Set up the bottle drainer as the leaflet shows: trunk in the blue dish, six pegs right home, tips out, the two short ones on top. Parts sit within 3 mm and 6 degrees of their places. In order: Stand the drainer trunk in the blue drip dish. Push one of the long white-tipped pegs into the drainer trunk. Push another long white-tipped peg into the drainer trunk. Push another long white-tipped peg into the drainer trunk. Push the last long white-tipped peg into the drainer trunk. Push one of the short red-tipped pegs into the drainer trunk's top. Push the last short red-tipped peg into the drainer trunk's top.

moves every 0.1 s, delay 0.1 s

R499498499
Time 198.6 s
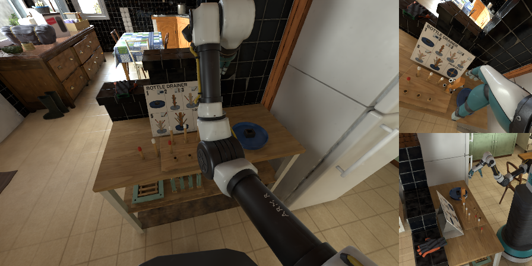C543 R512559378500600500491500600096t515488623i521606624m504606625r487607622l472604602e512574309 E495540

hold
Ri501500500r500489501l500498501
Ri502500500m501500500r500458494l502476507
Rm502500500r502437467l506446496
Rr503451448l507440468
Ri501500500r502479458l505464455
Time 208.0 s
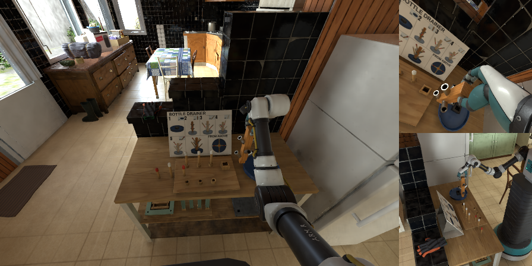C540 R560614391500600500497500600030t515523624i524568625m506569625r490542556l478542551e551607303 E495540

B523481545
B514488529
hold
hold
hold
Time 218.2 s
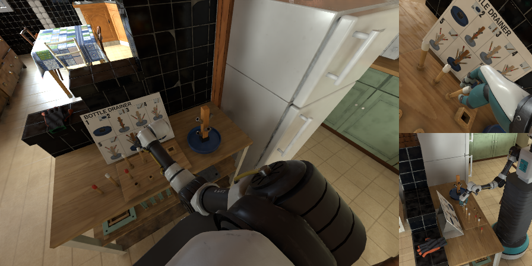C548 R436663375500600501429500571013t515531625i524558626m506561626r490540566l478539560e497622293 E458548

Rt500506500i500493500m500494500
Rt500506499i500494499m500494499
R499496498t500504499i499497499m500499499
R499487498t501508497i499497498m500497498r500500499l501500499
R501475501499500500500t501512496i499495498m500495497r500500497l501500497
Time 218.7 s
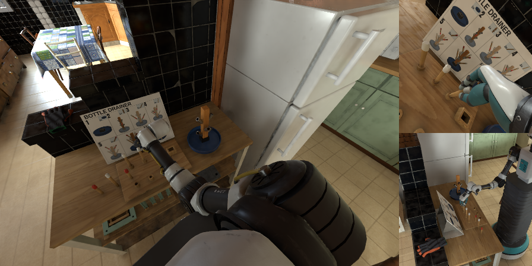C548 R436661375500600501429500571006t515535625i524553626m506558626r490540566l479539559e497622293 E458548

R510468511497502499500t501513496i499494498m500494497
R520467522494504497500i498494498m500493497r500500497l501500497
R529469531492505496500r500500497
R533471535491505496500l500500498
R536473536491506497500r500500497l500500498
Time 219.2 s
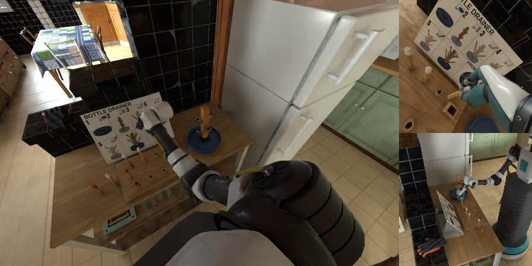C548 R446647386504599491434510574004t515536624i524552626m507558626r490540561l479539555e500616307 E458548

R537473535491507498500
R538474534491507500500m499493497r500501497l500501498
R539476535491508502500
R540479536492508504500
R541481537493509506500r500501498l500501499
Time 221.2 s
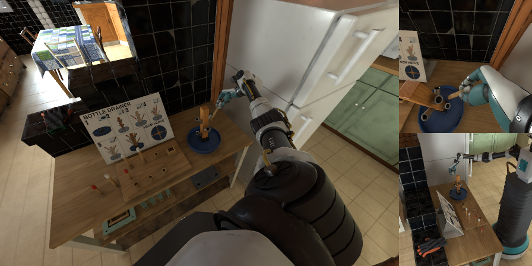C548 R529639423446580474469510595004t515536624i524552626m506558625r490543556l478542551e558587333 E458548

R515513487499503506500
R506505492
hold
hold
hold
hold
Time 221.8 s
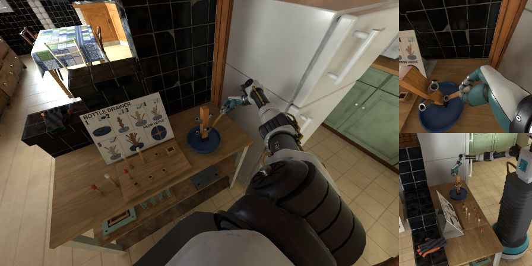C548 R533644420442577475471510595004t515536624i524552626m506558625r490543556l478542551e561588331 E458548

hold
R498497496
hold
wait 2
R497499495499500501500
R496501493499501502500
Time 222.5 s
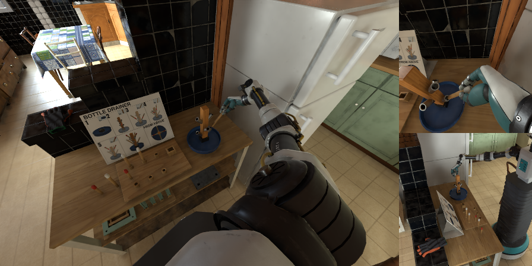C548 R533644420441577474471510595004t515536624i524552626m506558625r490543556l478542551e562588330 E458548

R496501494
hold
Rt500511496i499496498m500492496
hold
hold
R496502495
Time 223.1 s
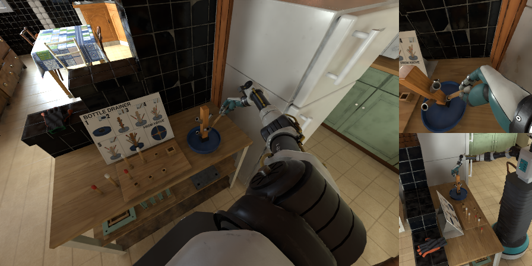C548 R532644419440576474472510595004t515536624i524552625m506557625r490543556l478542551e563589329 E458548

R493507493
R491510492
R490510492501500499500
R489510492
R491509493
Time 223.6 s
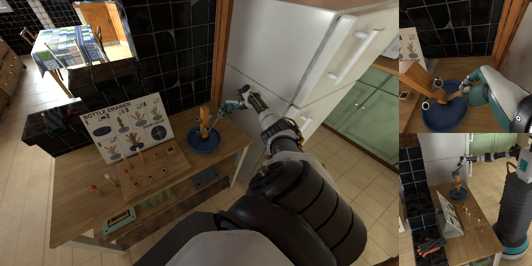C548 R529649417441576475472510595004t515536624i524552625m506557625r490543556l478542551e564592327 E458548

R494505495
hold
R499498498
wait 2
R500497498t500506499i500498500m500496499
Rt500499500i500499500m500499500
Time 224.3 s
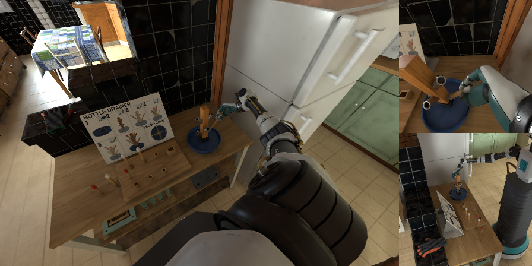C548 R527652416441576475472510595004t515536624i524552625m506557625r490543556l478542551e563593326 E458548

R500497498t500498500i500502500m500502500
R500497499t500496500i500505500m500504500
R502494500t500491500i500518501m500511500r500499502l500499501
R504490501t500486500i500519500m500515500r501497503l501498505
R510482503502500496500t500491500m500510500r500498506l500499503
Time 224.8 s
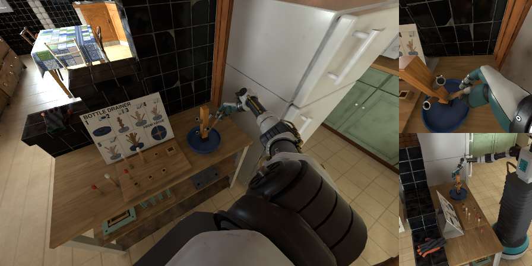C548 R528651416441576475472510595022t515528625i524564626m506566626r490542557l478541552e563592327 E458548

R512474504504499492500r500499504l501499505
R505463503505497491500i500501500l501499504
R493455499505494492500r500500502l501499504
R480450494504490493500r500500502l500500502
R472450489502489495500r500500502
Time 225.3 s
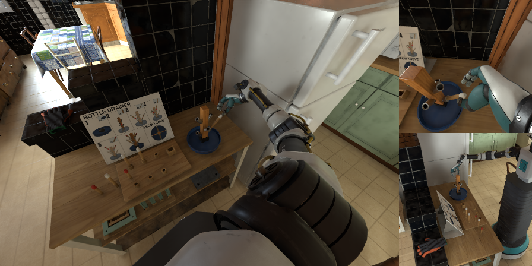C548 R529635418452584477467507594037t515521625i524572626m506573626r490540563l479539559e571586326 E458548

R465454485502488496500r500500502l500500501
R461459482502488495500r500500502
R455467478503487495500r500500502
R451474476503487495500
R448485474504487496500
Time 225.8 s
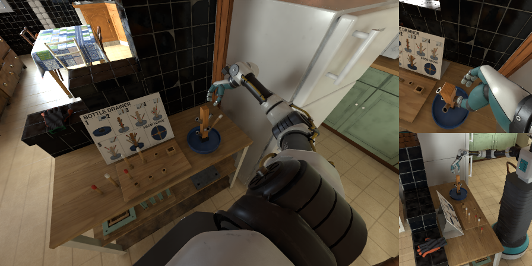C548 R511616410465589472449507586037t515521625i524572626m506573626r490540566l479539560e568586328 E458548

R447493474504488495500
R447501473504488495500
R447506473505488495500
R448510473505488495500
R448512473505488495500
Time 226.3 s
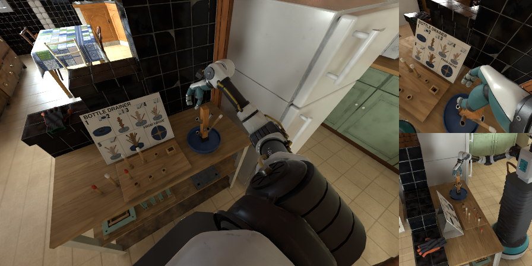C548 R486616398479594473433506574037t515521625i524572626m506573626r490540566l479539560e548600328 E458548

R449514473505488495500
R449516472505488496500
R451517473505489496500
R452518474505489496500
R453520474505489497500
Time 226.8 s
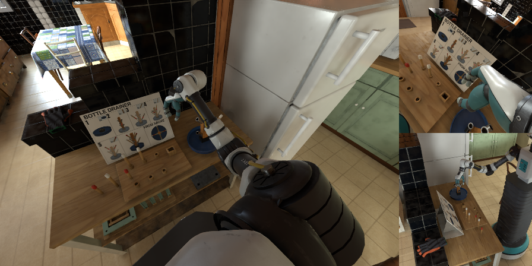C548 R462624385491597478420506560037t515521625i524572626m506573626r490540566l479539560e521612320 E458548

R453523474505489498500
R454525475506489498500
R454526476507489498500
R455528477508488499500
R456529478508488499500
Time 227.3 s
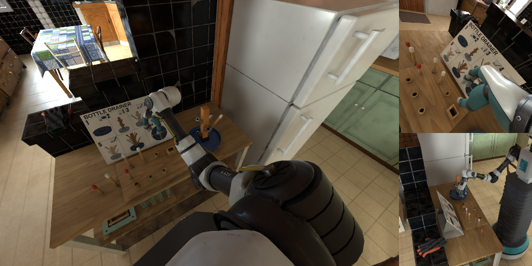C548 R439637374498599486410504543037t515521625i524572626m506573626r490540566l479539560e499616307 E458548

R459528478508489500500
R463525479508490500500
R472520483507492500500
R481513488505494500500
R490505493
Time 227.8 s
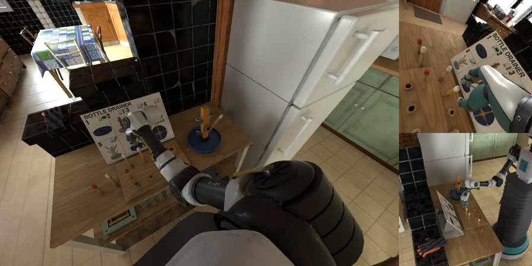C548 R422650366500600499404501528037t515521625i524572626m506573626r490540566l479539560e489615297 E458548

hold
hold
hold
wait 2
R501499500
hold
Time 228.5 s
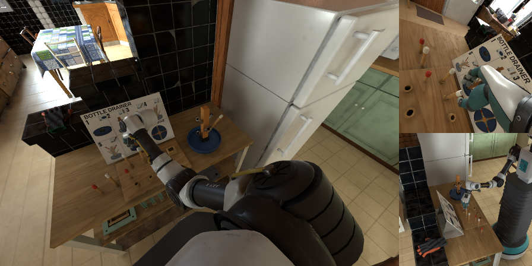C548 R420651365500600500403500526037t515521625i524572626m506573626r490540566l479539560e488615297 E458548

hold
hold
R499510500t500506500i500494500m500494500
R498521500
R499526499t500505500i500494500m500494500
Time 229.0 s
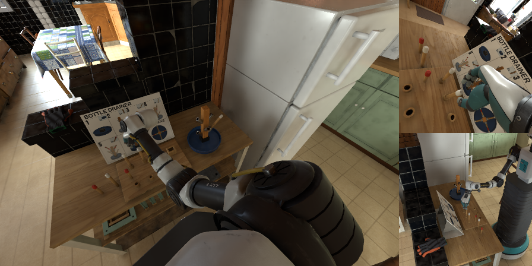C548 R420654365500600500403500526030t515524625i524569626m506570626r490540566l479539560e488615297 E458548

R500522499501500500500t500505500i500494500m500494500
R501515499t500505500i500494500m500494500
R500507499t500505500i500494500m500494500
R500501499t500505500i500494500m500494500
Rt500505500i499494500m500494500
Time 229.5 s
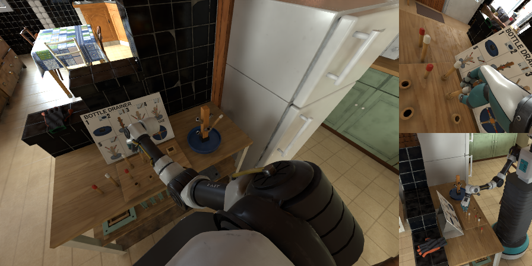C548 R420663366500600500403500526013t515532625i524560626m506560626r490540566l479539560e489616297 E458548

R500499498t500505500i499493500m500494500
Rt500501499i500496499m500498499
Rt500506498i499497498m500498498r500500499l500500499
R500497499t501511496i499497498m500497497r500500497l500500497
R500486499t501514496i499496498m500495498l501500497
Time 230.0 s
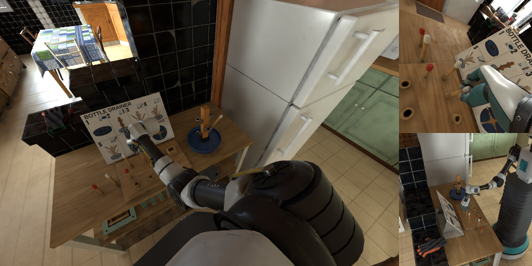C548 R420663366500600500403500526007t515534625i524555625m506556625r490540566l478539559e489616297 E458548

R502474499i499495498r500500497
R513469504503502496500t501511497i499494498m499494498r500500497l501501498
R526471509507504491500l501500498
R539476515509505487500r500500497l500500498
R545481518509506486500m500494497l500500498
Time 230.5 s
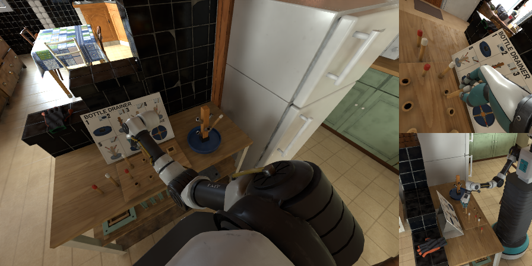C548 R427652368508600506405505529005t515536624i524555625m506556626r490540561l479540555e490617296 E458548

R549484520509506486500r500501497l500500498
R550485520509506486500
R549486520509506486500i498495498r500501498l500501498
R548486521510506486500
R548487521511506486500
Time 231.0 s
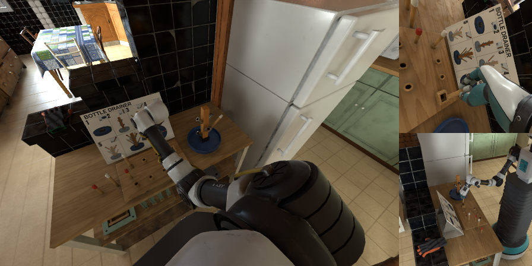C548 R452645379531593519411522541005t515536624i524555625m506556625r490541557l479540552e498619299 E458548

R548490522511506486500r500501499l500501499
R545496521509505487500
R541501520508504488500
R530504515506503491500r499501499
R519505508504502494500
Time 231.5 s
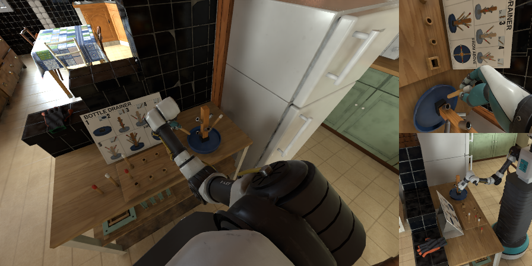C548 R475643391552580529421532553005t515536624i524555625m506556625r490542556l478542551e506621303 E458548

R509502503
hold
R500498499501500500500
hold
hold
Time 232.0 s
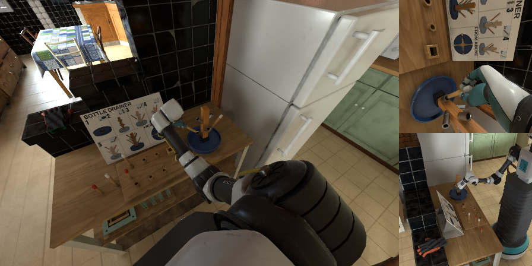C548 R479644393555577531423533555005t515536624i524555625m506556625r490543556l478542551e508622302 E458548

R502500498500501499500
R504502498500501498500
R503502498
hold
hold
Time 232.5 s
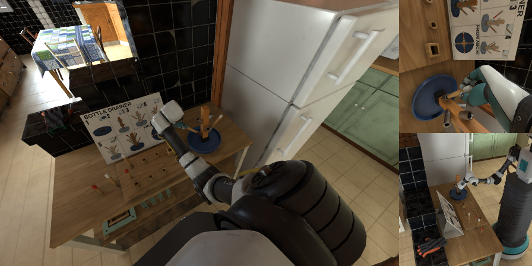C548 R480645393557576530424535555005t515536624i524555625m506556625r490543556l478542551e508622302 E458548

R503503500
R507508502
R510512503
R511512504501499501500
R510511503
R508508502
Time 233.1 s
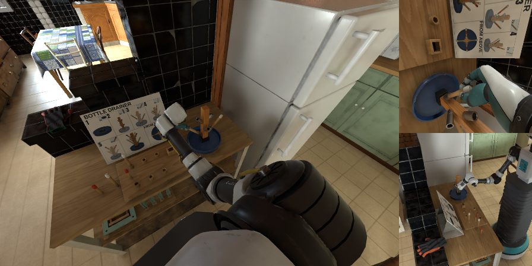C548 R484650394556577531424534555005t515536624i524555625m506556625r490543556l478542551e513623302 E458548

R505504501
hold
hold
hold
hold
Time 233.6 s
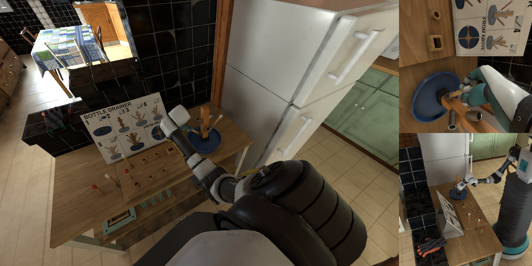C548 R485652395556577531423534555005t515536624i524555625m506556625r490543556l478542551e515623303 E458548

hold
R500498498t500505498i499497499m500497499
R499498498t500500501i500500501m500499500
Rt500498500i500502500m500502500
R499498498t500496500i500504500m500504500
R497495497t500490499i501512499m500512499r500499502l500499501
R494491496t500486499i500517499m500516499r501497503l501497503
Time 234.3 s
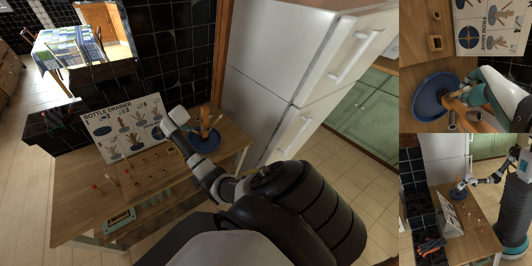C548 R485652395556577531424534555012t515532625i524559626m506559625r490542556l478542551e514623302 E458548

R489483494498500504500t500491500i500512500m500511500r500498506l501498505
R484477490496500508500i499505500r500499504
R474475485494499510500r500500503l500500502
R465479480493497510500r500500502l500500502
R457484476493494509500r500500502
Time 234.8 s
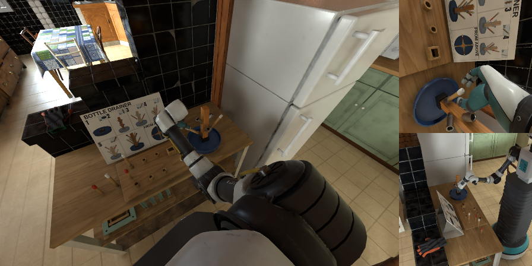C548 R476644390548584527420529552037t515521624i524573625m506573625r490540562l479539556e508622303 E458548

R454490473493493508500r500500502l500500502
R453495473493492508500r500500502l500500502
R453498474493491508500r500500502
R453500475493490508500
R452502476493490508500
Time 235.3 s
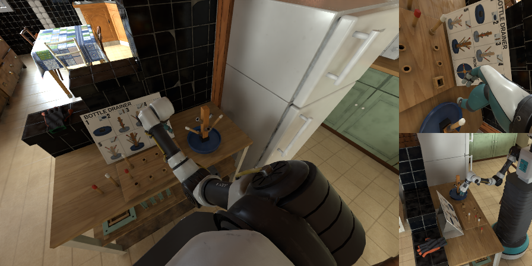C548 R453641378532592522410522537037t515521624i523573625m506573625r490540565l478539559e496619298 E458548

R452504477493490508500
R452504478493490508500
R452504478493490509500
R453503478493490509500
R452504477493490509500
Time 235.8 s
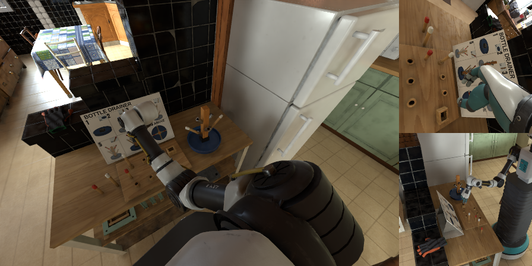C548 R428644367516598514403513519037t515521624i523573625m506573625r490540566l478539559e485614295 E458548

R453504478493490509500
R456506478492491508500
R461509480492492507500
R473512486494494505500
R485512492497496504500
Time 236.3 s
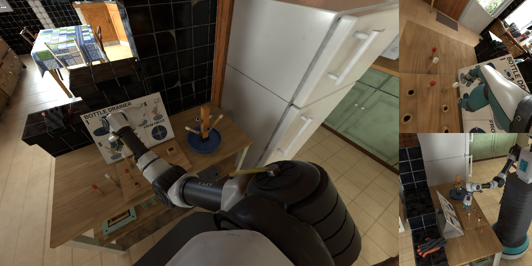C548 R407649357502600502400502503037t515521624i523573625m506573625r490540566l478539559e478607297 E458548

R495508496
hold
R500499499500500500500
R500498499
hold
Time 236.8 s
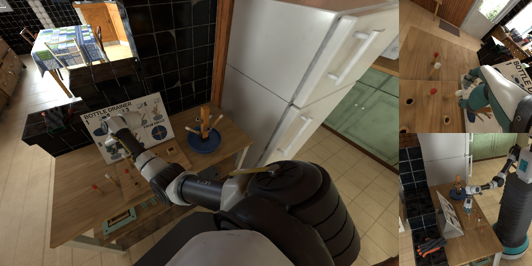C548 R404652356500600500400500500037t515521624i523573625m506573625r490540566l478539559e478607297 E458548

R500505499t500505500i500496500m500495500
R500515499
R500523498t500505500i500496500m500495500
R500524498t500504500i500496500m500495500
R500519498t500504500i500496500m500495500
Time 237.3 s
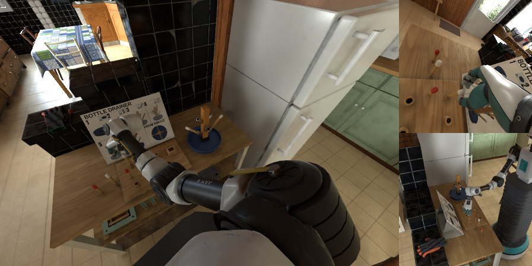C548 R404658356500600500400500500027t515526624i523568625m506567625r490540566l478539559e479607298 E458548

R500510499t500504500i500496500m500495500
R499503499t500504500i500496500m500495500
Rt500504500i500496500m500495500
Rt500505500i500496500m500495500
R500498498t500505500i500496500m500495500
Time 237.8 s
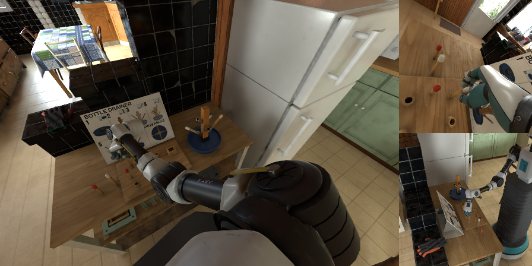C548 R404663356500600500400500500013t515532624i523562625m506559625r490540566l478539559e479607298 E458548

Rt500505500i500496500m500495500
Rt500499499i500495500m500500499
R500492498i500495500
R501481498i500495500
R507471501500503501500t500505499i500500499m500498499
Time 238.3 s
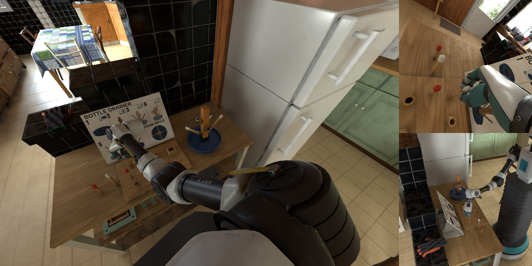C548 R404661355500600500400500500009t515532624i524555626m506558625r490540566l478539559e479608297 E458548

R518467504499509502500t500510498i499499499m500496499r500501499l501500499
R531469506498515504500r500500497l501500497
R539472507498518505500i499497499m500495498r500500497
R543477507498519506500t500508498i499495498m500494498r500500497l501500497
R543481507498519507500t501509497m500493497r500500497
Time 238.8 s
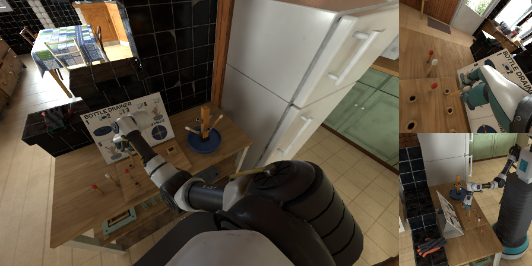C548 R416647358494600499402494521006t515535624i523556625m506557625r490540563l479539556e489618292 E458548

R544484507499518508500t501511497i499495498l500500498
R544485506500518508500r500500497l500500498
R545486506500518509500l500500498
R544488506500518509500r500501497l500501498
R544489507501518509500
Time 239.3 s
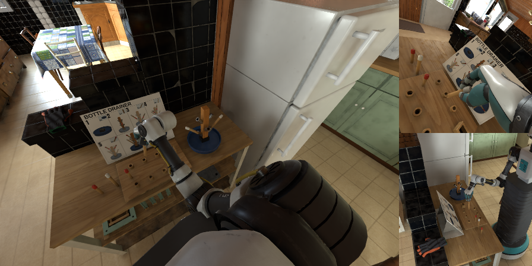C548 R437640362479598502416481550006t516535624i523555625m506557625r490540559l479539553e510628288 E458548

R545489506501518509500
R546489505501518509500
R546489504500518508500r500501499l500501499
R545489503500518507500
R544489503500518507500
